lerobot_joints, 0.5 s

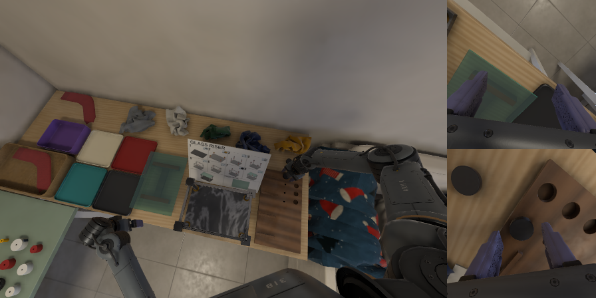R joints 48 51 -114 67 -28 -5 3, 329 -450 55, 0 0 -100, -96 -28 0, 57. L joints -14 -5 23 108 19 -93 -43, 304 395 204, 0 0 -100, 0 100 0, 94. Torso joints 679. Base. Head -17 68. Camera 215 -17 1027, 36 -11 -92, -30 -96 0
{"right_j1.pos": 47.8, "right_j2.pos": 51.2, "right_j3.pos": -114.2, "right_j4.pos": 67.5, "right_j5.pos": -27.5, "right_j6.pos": -5.1, "right_j7.pos": 3.3, "right_grip.pos": 60, "left_j1.pos": -14.0, "left_j2.pos": -4.9, "left_j3.pos": 22.9, "left_j4.pos": 107.6, "left_j5.pos": 19.2, "left_j6.pos": -93.0, "left_j7.pos": -42.6, "left_grip.pos": 100, "t1.pos": 678.9, "forward.pos": 0.0, "left.pos": 0.0, "turn_left.pos": 0.0, "pan.pos": -17.2, "tilt.pos": 67.5}

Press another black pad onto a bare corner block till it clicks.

{"right_j1.pos": 45.1, "right_j2.pos": 47.9, "right_j3.pos": -113.9, "right_j4.pos": 61.4, "right_j5.pos": -25.7, "right_j6.pos": -2.8, "right_j7.pos": 2.8, "right_grip.pos": 60, "left_j1.pos": -14.0, "left_j2.pos": -5.0, "left_j3.pos": 22.9, "left_j4.pos": 107.6, "left_j5.pos": 19.2, "left_j6.pos": -92.9, "left_j7.pos": -42.6, "left_grip.pos": 100, "t1.pos": 679.0, "forward.pos": 0.0, "left.pos": 0.0, "turn_left.pos": 0.0, "pan.pos": -17.2, "tilt.pos": 67.5}
